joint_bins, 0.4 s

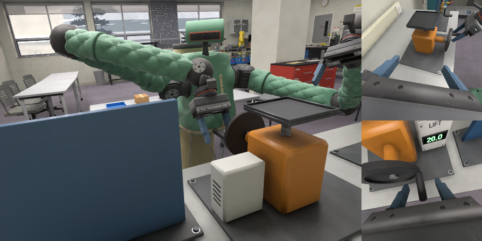R joints -35 124 40 125 -100 57 67, 723 -311 981, 56 0 -83, 0 -100 0, 66. L joints 75 27 -42 100 -95 78 -24, 829 -4 1130, 30 -75 -59, -95 -16 -27, 110. Torso joints 479. Camera 1243 -622 1242, -89 33 -32, 37 93 -6

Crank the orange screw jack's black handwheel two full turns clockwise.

140 122 133 134 139 139 123 183 127 128 128 129 128 128 128 255 130
